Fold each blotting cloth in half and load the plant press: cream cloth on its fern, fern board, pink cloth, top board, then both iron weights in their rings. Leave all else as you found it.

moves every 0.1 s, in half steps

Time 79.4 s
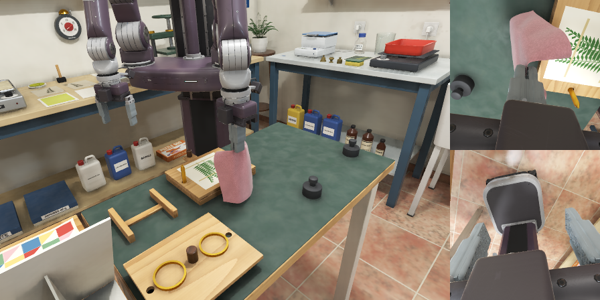C529 R405587464500600500404500528094e406466491 L501587409500600500434500575002e500472448

hold
hold
hold
hold
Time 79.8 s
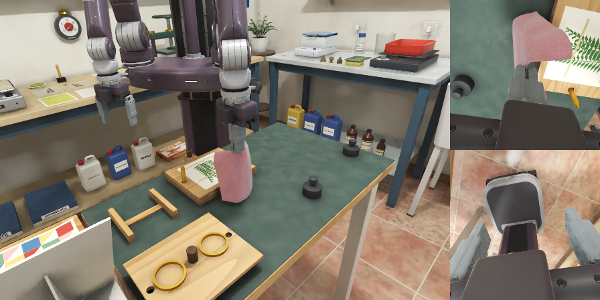C529 R405587464500600500404500528094e406466491 L501587409500600500434500575002e500472448

hold
hold
hold
hold
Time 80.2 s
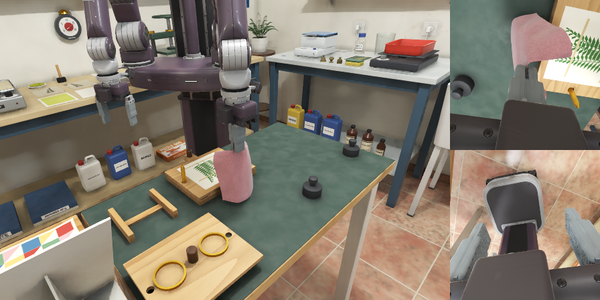C529 R405587464500600500404500528094e406466491 L501587409500600500434500575002e500472448

hold
hold
hold
hold
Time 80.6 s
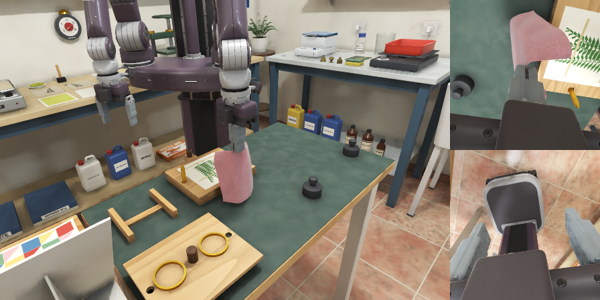C529 R405587464500600500404500528094e406466491 L501587409500600500434500575002e500472448

hold
hold
hold
hold
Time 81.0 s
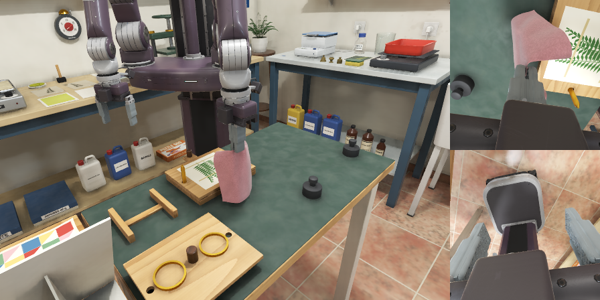C529 R405587464500600500404500528094e406466491 L501587409500600500434500575002e500472448

hold
hold
hold
hold
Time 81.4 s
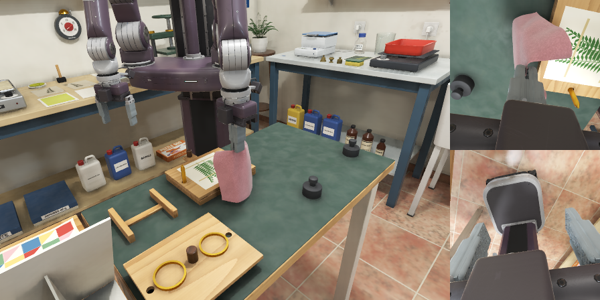C529 R405587464500600500404500528094e406466491 L501587409500600500434500575002e500472448

hold
hold
hold
hold
L496498506
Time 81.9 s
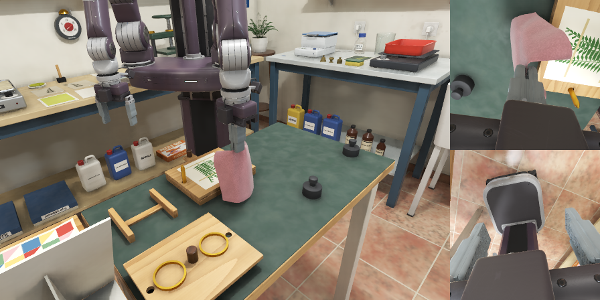C529 R405587464500600500404500528094e406466491 L501587409500600500434500575002e500472448

L492498511497500499500
L486498516495500496500
L483498520495500496500
L482500523494498496500
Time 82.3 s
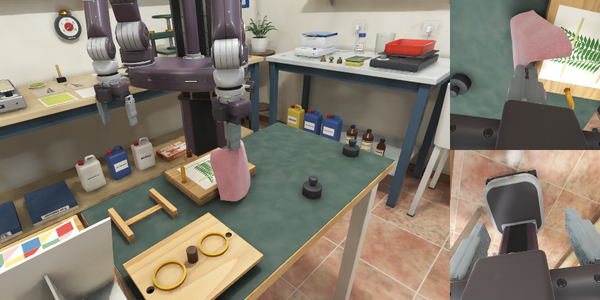C529 R405587464500600500404500528094e406466491 L498587412503600497434504575002e498471450

L482502523494498496500
L481500521495500496500
L481502521495500494500
L483504520492500493500
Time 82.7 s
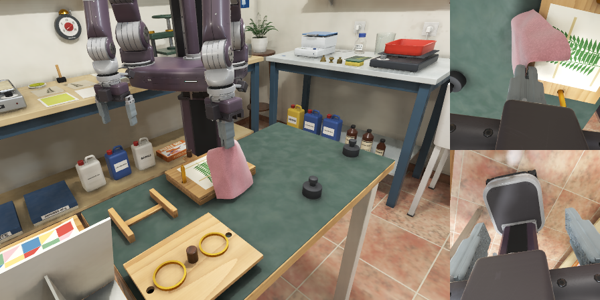C529 R405587464500600500404500528094e406466491 L494588416507599492434510575002e494469452

L483506520492500493500
L486506521492500493500
L485508519492500493500
L482508518493500495500
